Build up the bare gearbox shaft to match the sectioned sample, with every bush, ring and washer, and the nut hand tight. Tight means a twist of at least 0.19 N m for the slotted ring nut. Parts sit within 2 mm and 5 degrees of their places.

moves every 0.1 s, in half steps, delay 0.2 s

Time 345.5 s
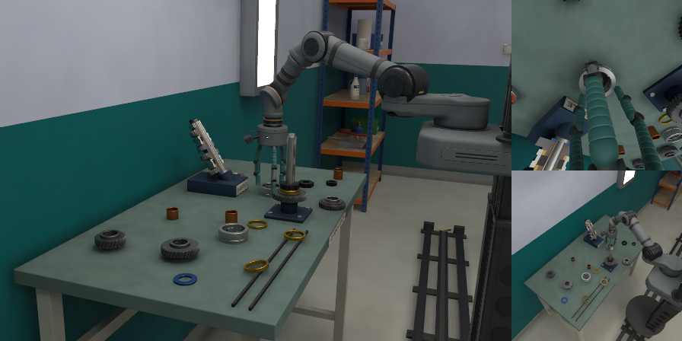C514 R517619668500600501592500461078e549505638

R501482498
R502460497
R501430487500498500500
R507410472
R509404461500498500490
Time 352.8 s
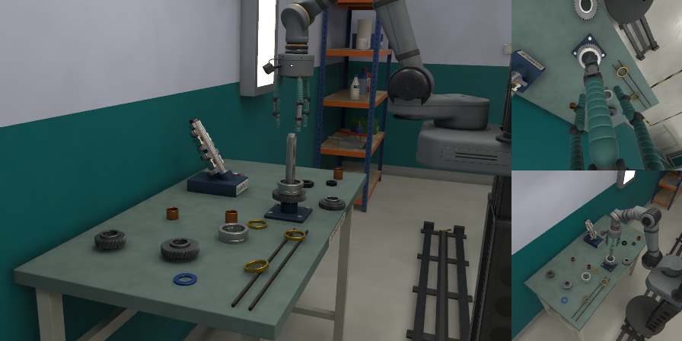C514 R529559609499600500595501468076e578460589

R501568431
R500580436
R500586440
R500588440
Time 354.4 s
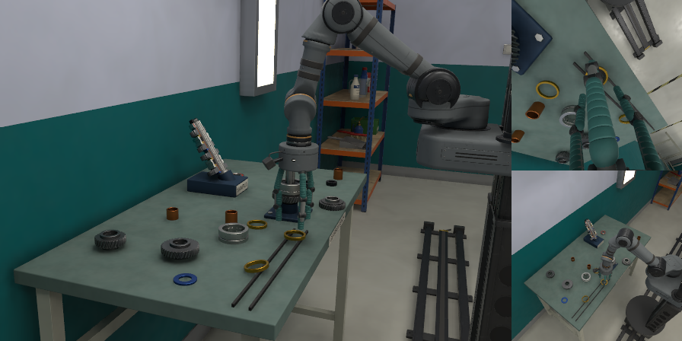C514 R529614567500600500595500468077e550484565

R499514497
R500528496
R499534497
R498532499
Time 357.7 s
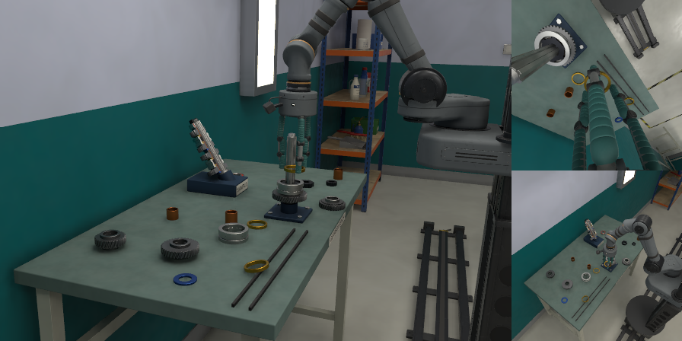C514 R529579587499600500595500468055e568465577

R501418563
R501430563
R498450559
R498474556
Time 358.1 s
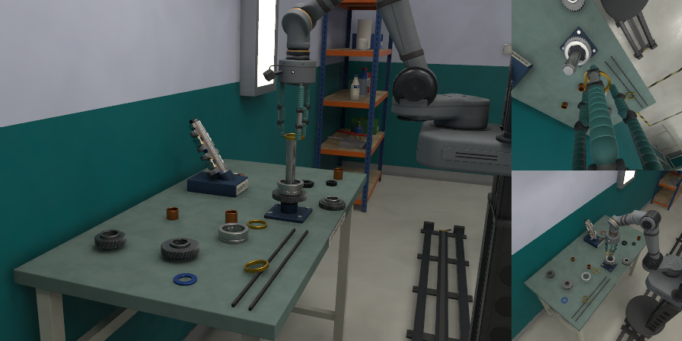C514 R529560601499600500595500468055e578460582

R497498554
R498516547
R500522528
R501520510
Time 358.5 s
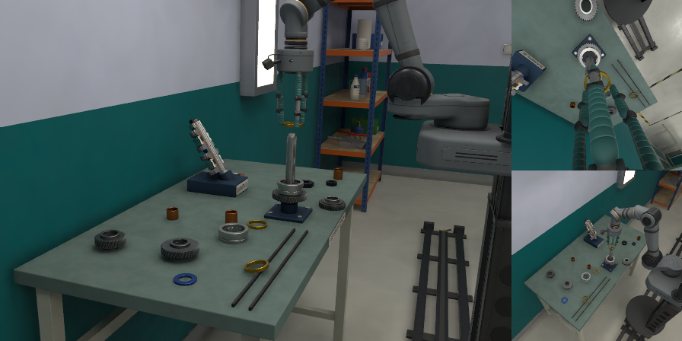C514 R528556613500600500595500468055e578459589

R500510500
hold
R500500500
hold
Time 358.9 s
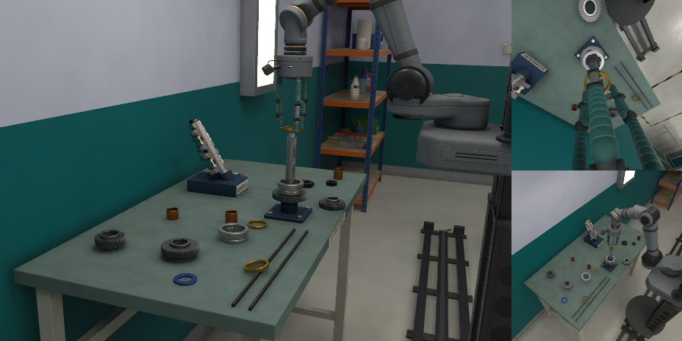C514 R528560615500600500595500468055e576460591

R500504500
R500522500
R500544500
R500566500
R498580499
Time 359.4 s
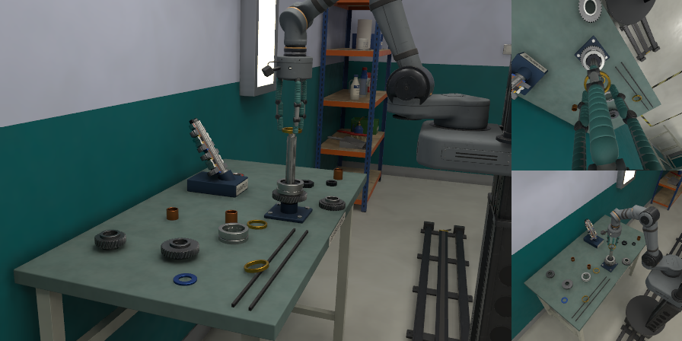C514 R528562615500600500595500468055e575461592

R500586500
R500584500
R500578500
R500570500
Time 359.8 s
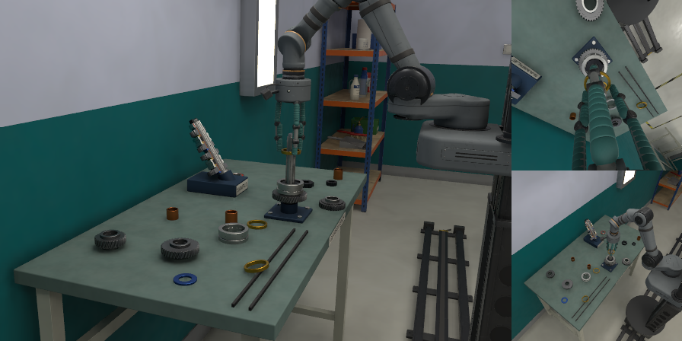C514 R528579615501600500595499468055e567466595

R501558498
R501542498
R502526501
R502514501
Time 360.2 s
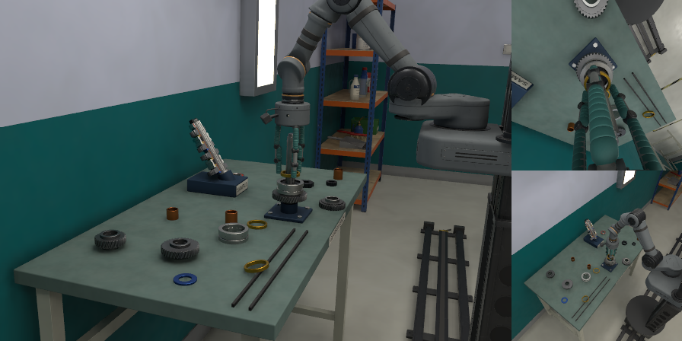C514 R528594615501600500595499468055e559473599

hold
hold
R500500500
hold
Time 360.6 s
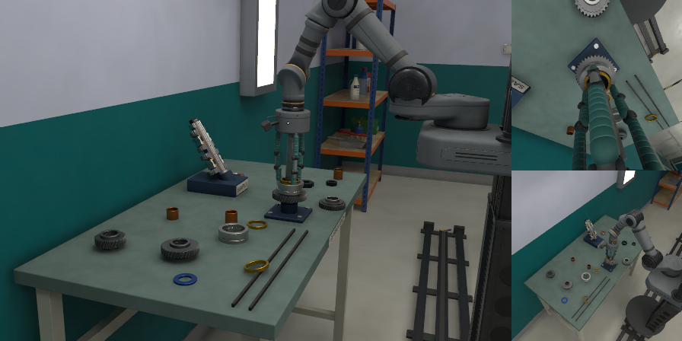C514 R528598615500600500595500468055e557475600

R500500500500500500516
hold
hold
hold
hold
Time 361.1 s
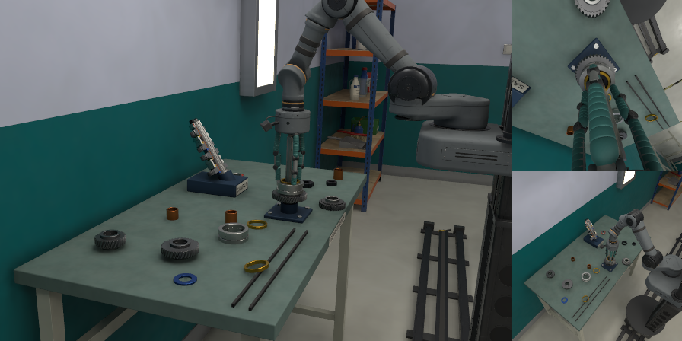C514 R528598615500600500595500468063e557475600

hold
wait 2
R500478500500500500482
R500452500
R500426500
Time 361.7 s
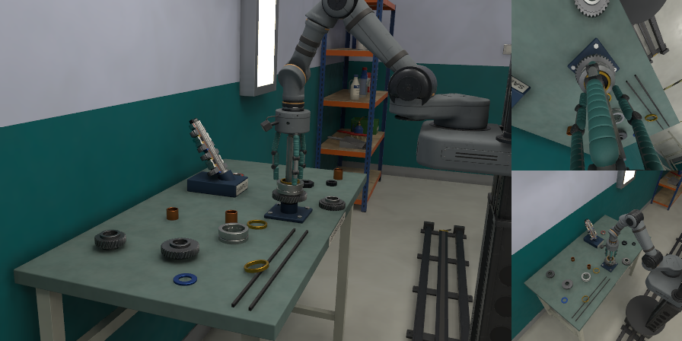C514 R529598615500600500595500468071e557475600

R500408500
R500398500
R500398500
R502408501
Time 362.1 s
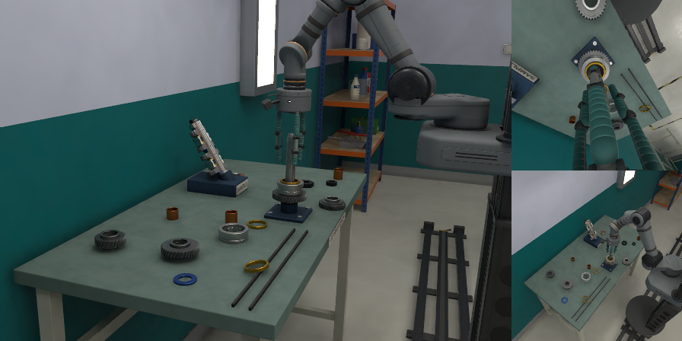C514 R529580615500600500595501468053e565467596

R503420506e532484484
R510442522
R519466539
R531494562
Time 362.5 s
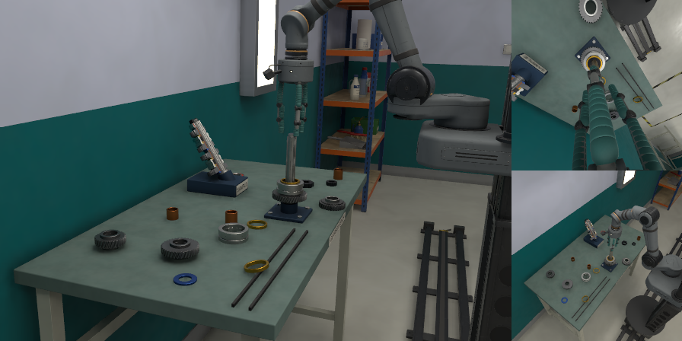C514 R529561616499600500595501468053e575461591

R538514578
R544530583
R547538587
R546544589
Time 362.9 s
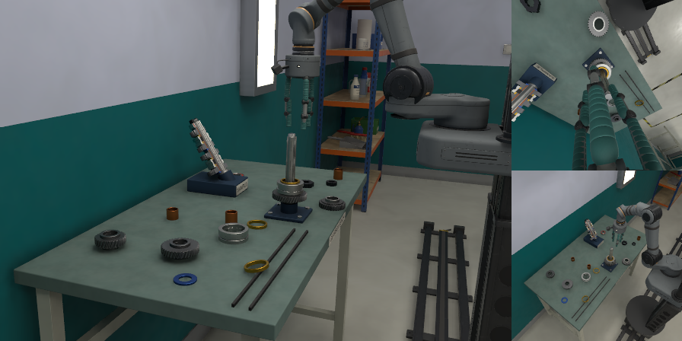C514 R536561630500600500595500468053e578460597

R543546589
R544546588
R545546586
R546546584
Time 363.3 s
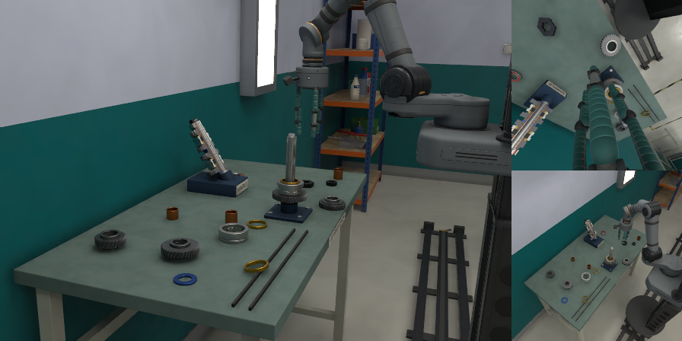C514 R546571649500600499595500468053e578462611

R546548584
R543548585
R543548585
R544546588
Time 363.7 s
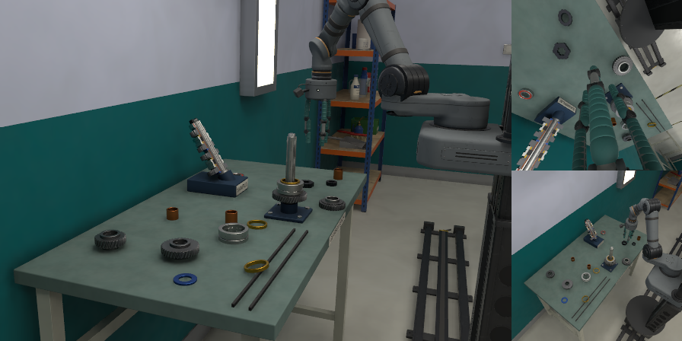C514 R556581668500600499595499468053e578468628

R544546588
R545546586
R545546586
R544546588
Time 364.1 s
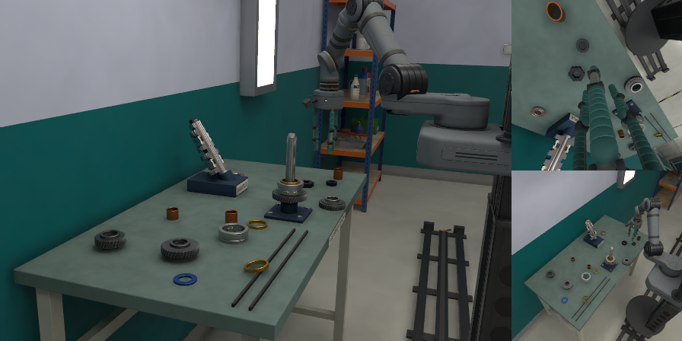C514 R566592687500600499595499468053e581476646

R542546587
R543544582
R540540574
R531534562
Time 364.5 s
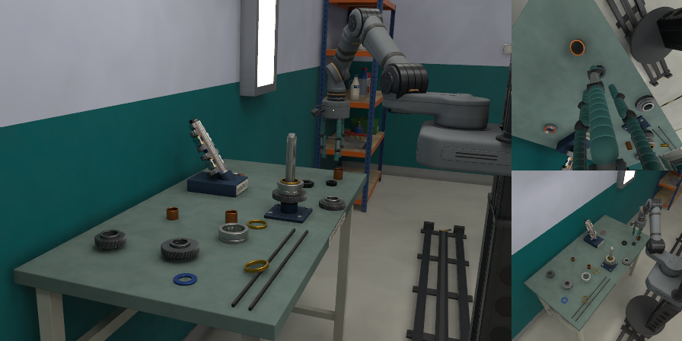C514 R576602706501600499595499468053e586487663

R523526548
R515516534
R509508521
R502504508
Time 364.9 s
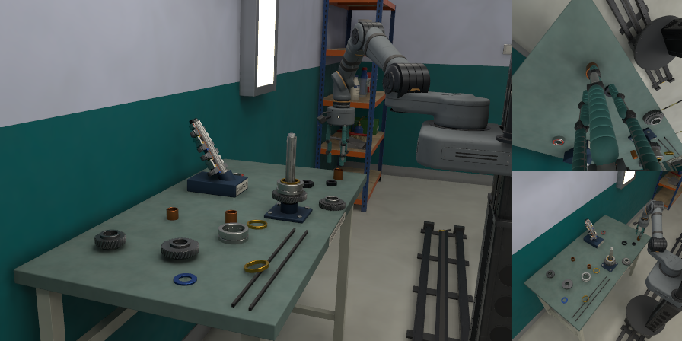C514 R582609719500600499595499468053e592497675

hold
hold
hold
hold
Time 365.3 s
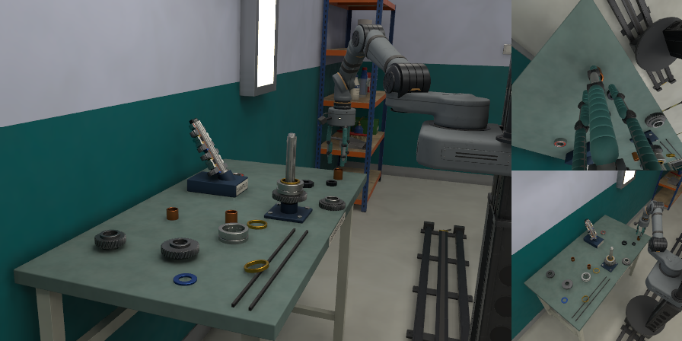C514 R583610720500600500595500468053e593498676

R500512500
R499524502
R499530502
R501528503
R502520501
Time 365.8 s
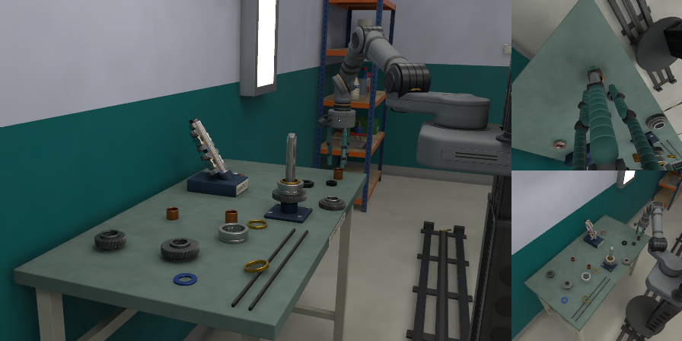C514 R583613720500600500595500468053e593500677

R500512500
R500506500
hold
hold
